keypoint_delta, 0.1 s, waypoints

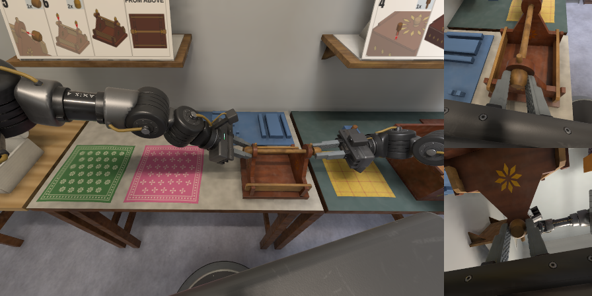R 285 412 334, -98 17 1, -1 0 -100, 25. L 72 410 335, 77 61 17, 1 26 -97, 24. Base. Head -15 50. Camera 548, 0 77 64, 100 0 0

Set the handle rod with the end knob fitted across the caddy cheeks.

R498500499499500493499500510 L501500501499499507500504489 E503496
